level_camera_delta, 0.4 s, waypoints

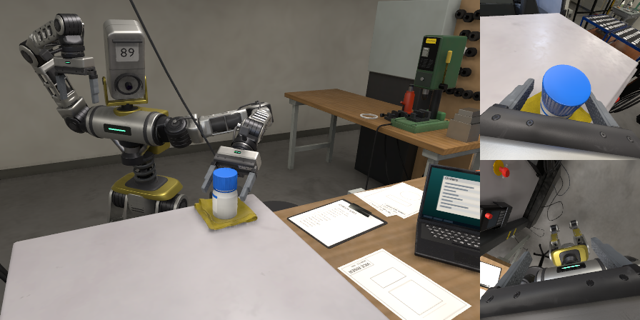R -491 244 1095, 0 100 0, -94 0 33, 110. L -30 399 784, -33 50 -80, -92 0 39, 92. Camera 473, 1 37 93, 100 -2 0

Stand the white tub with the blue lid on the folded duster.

R500500500 L527460542503497497500
